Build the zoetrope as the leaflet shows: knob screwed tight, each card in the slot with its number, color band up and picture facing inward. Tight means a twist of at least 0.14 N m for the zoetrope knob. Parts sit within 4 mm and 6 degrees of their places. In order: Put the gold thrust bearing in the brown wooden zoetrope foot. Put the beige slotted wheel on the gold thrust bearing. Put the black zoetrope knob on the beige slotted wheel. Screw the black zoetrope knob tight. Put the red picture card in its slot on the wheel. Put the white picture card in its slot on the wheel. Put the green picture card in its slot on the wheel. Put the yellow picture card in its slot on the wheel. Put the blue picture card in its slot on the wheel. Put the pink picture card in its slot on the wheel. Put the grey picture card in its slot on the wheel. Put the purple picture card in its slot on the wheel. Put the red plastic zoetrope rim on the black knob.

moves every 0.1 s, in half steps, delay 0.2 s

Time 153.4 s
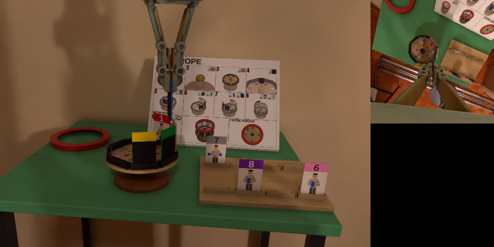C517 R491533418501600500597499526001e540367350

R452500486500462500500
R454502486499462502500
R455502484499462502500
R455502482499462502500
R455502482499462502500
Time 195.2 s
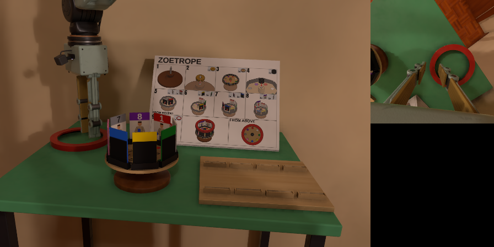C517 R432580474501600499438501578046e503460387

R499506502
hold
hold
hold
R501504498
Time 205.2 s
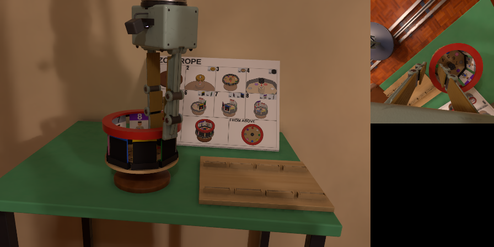C517 R490555411500600500438500578042e533375355

R502450501
R504448499498500499507
R517444496
R533442492498500499519
R555442487
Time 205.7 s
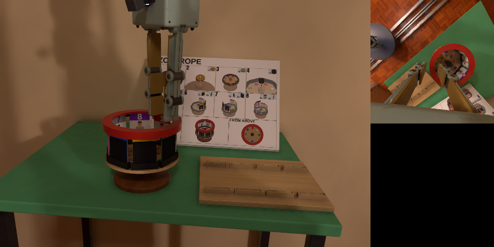C517 R490544411500600501438499578042e537369350

R570444485500500500517
R579444481
R582446480499500498516
R572452484
R561458487497500495506
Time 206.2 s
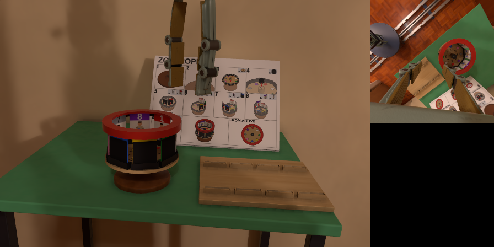C517 R508527407498600501438498578078e555354338

R544470491
R528482495
R511492497
hold
R500500500
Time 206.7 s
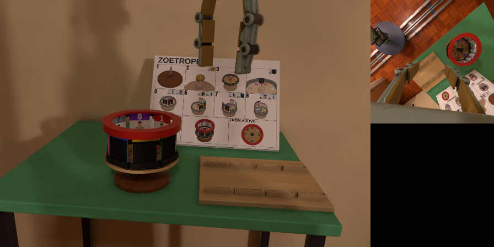C517 R520518404499600501438499578090e563348333

hold
hold
hold
hold
hold
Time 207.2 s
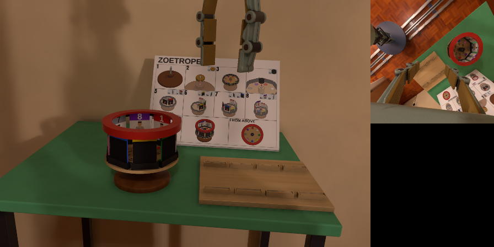C517 R521518404500600500438500578090e563348333

hold
hold
hold
hold
hold
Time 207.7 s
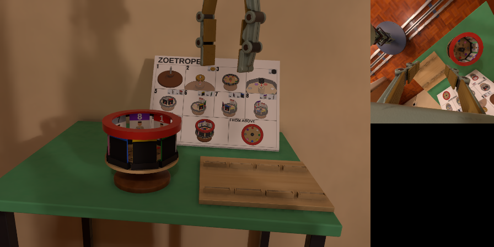C517 R521518404500600500438500578090e563349333

done
